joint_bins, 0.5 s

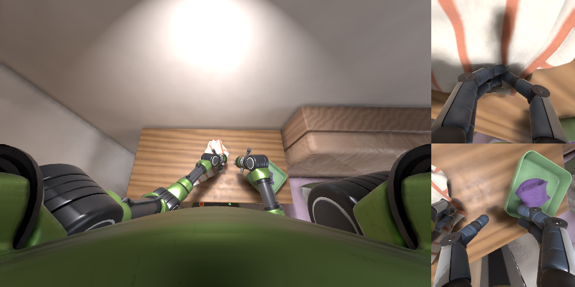R joints -10 -26 114 20 -67 112, 329 -179 944, 9 -27 -96, -34 -91 22, 49, tips 0 -34 146, 12 33 147, -12 33 146. L joints -35 0 64 34 -31 129, 382 -30 796, 0 0 -100, 47 -88 0, 0, tips 0 5 141, 12 -4 143, -12 -8 144. Torso joints 838. Base. Head 0 66. Camera 90 -1 1821, 41 0 -91, 0 -100 0

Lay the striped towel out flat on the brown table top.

128 128 128 128 128 128 100 128 128 128 128 128 128 128 128 128 130 119 153 118 112 138 0 128 127 127 128 129 127 128 129 128 128 128 128 128 128 128
